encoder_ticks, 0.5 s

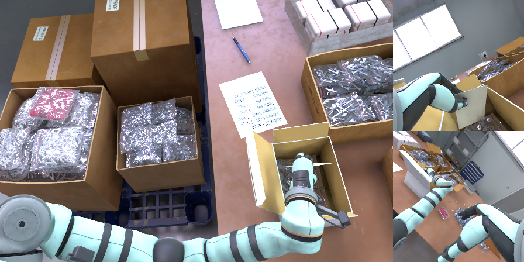R joints 151 36 -86 106 -111 100 -110, 397 79 350, 0 0 -100, 100 0 0, 81, tips 13 -10 103, 18 89 104, 3 89 105. L joints 72 -2 32 63 -54 -96 112, 695 369 152, 34 48 -81, 10 -87 -47, 0, tips 13 -33 104, 18 -41 105, 4 -41 105. Torso joints 155. Camera 501 58 941, -7 48 -88, 99 -5 -11
3767,2456,1068,3251,788,3191,798,81,13,-10,103,18,89,104,3,89,105,2863,2025,2409,2765,1428,951,3323,0,13,-33,104,18,-41,105,4,-41,105,155

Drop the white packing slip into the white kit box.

3767,2456,1068,3251,788,3190,798,81,13,-10,103,18,89,104,3,89,105,2847,2025,2410,2750,1424,966,3343,0,15,-46,99,17,-32,102,4,-37,102,155
